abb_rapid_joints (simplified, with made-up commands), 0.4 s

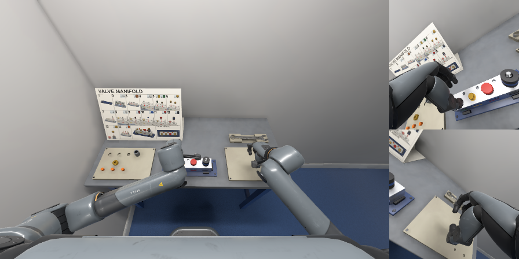R joints -19 39 -18 129 10 -63 34, 433 -269 147, -1 0 -100, 100 1 -1, 16, tips 17 24 107, 26 69 109, 6 44 75, -13 40 66. L joints 14 36 -60 121 -7 -86 79, 447 76 152, 1 -1 -100, -98 -17 -1, 39, tips 17 -19 123, 26 -75 125, 6 -74 125, -13 -40 67. Torso joints 867. Base. Head 0 52. Camera 126 1 752, 62 0 -78, 0 -100 0
T_ROB_R: MoveAbsJ [-19.2,39.2,-18.0,128.8,9.8,-63.0,33.8], v10, fine, tool0;
T_ROB_R: g_MoveTo 15.6;
T_ROB_R: Set_thumb [17.1,24.0,107.5];
T_ROB_R: Set_index [25.9,68.5,109.1];
T_ROB_R: Set_middle [5.6,43.6,74.7];
T_ROB_R: Set_ring [-13.1,40.2,66.2];
T_ROB_L: MoveAbsJ [14.2,36.1,-59.8,120.9,-6.9,-86.3,78.9], v10, fine, tool0;
T_ROB_L: g_MoveTo 39.1;
T_ROB_L: Set_thumb [17.0,-18.8,123.3];
T_ROB_L: Set_index [26.1,-74.7,125.1];
T_ROB_L: Set_middle [5.6,-73.9,124.6];
T_ROB_L: Set_ring [-13.1,-40.1,66.6];
Set_torso [867.5];
Set_base [0.0,0.0,0.0];
Set_head [0.0,51.6];

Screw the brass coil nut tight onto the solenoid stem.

T_ROB_R: g_MoveTo 16.1;
T_ROB_R: Set_thumb [17.1,23.9,107.5];
T_ROB_R: Set_index [26.1,68.6,109.1];
T_ROB_R: Set_middle [5.6,43.6,73.9];
T_ROB_R: Set_ring [-13.3,40.2,66.3];
T_ROB_L: MoveAbsJ [5.2,48.7,-49.9,126.6,-3.5,-81.3,81.3], v300, fine, tool0;
T_ROB_L: g_MoveTo 38.9;
T_ROB_L: Set_thumb [17.1,-18.8,123.3];
T_ROB_L: Set_index [25.7,-75.3,125.1];
T_ROB_L: Set_middle [5.6,-74.0,124.6];
T_ROB_L: Set_ring [-13.2,-40.2,66.5];
Set_head [0.1,51.5];
